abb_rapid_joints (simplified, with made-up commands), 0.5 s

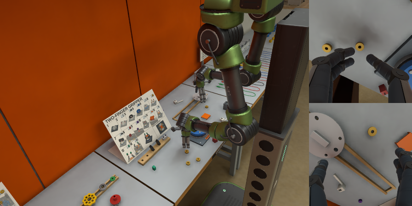R joints 12 0 81 -23 -48 -141, 494 -336 894, -1 2 -100, -77 64 2, 126, tips 0 -75 145, 12 74 146, -12 74 147. L joints -10 -25 99 39 -52 112, 305 126 876, 0 0 -100, 50 -86 0, 22, tips 0 20 145, 12 -19 146, -12 -19 147. Torso joints 844. Base. Camera -292 983 1883, 57 -60 -56, -76 -64 -10
T_ROB_R: MoveAbsJ [11.8,-0.1,80.9,-22.7,-47.7,-141.4], v10, fine, tool0;
T_ROB_R: g_MoveTo 126.1;
T_ROB_R: Set_thumb [0.0,-74.8,145.2];
T_ROB_R: Set_index [11.5,73.9,146.4];
T_ROB_R: Set_middle [-11.5,74.1,146.8];
T_ROB_L: MoveAbsJ [-10.0,-25.3,99.0,38.6,-52.3,111.9], v10, fine, tool0;
T_ROB_L: g_MoveTo 22.5;
T_ROB_L: Set_thumb [0.0,20.2,145.5];
T_ROB_L: Set_index [11.5,-19.5,146.5];
T_ROB_L: Set_middle [-11.5,-19.3,146.8];
Set_torso [844.4];
Set_base [0.0,0.0,0.0];

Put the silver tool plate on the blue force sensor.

T_ROB_R: MoveAbsJ [21.7,14.4,56.5,-20.5,-34.3,-148.8], v300, fine, tool0;
T_ROB_R: Set_index [11.5,73.8,146.4];
T_ROB_R: Set_middle [-11.5,74.1,146.9];
T_ROB_L: MoveAbsJ [-10.0,-25.4,99.1,38.6,-52.2,111.9], v10, fine, tool0;
T_ROB_L: g_MoveTo 22.8;
T_ROB_L: Set_thumb [0.0,20.0,145.4];
T_ROB_L: Set_index [11.5,-19.9,146.5];
T_ROB_L: Set_middle [-11.5,-19.8,146.8];
